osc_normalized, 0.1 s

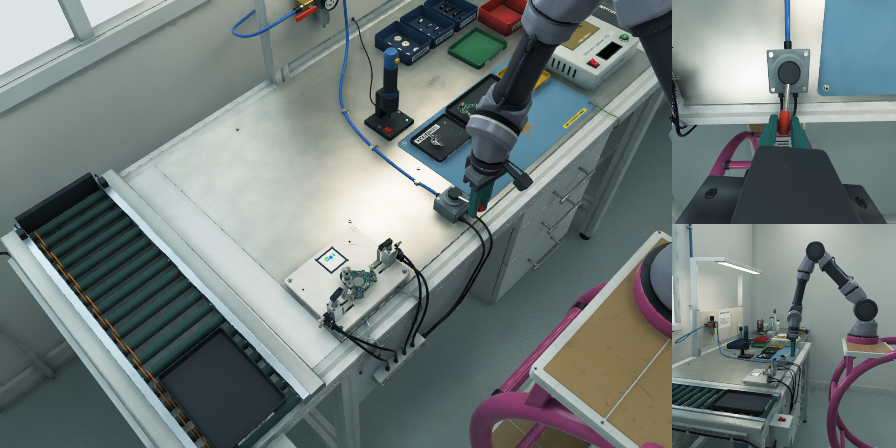R 629 -77 891, 0 0 -100, -12 -99 0, 18. Camera 226 644 1923, 46 -38 -81, -69 -73 -5

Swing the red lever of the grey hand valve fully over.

[0.001, -0.031, 0.000, 0.005, 0.010, 0.113, 0.75]
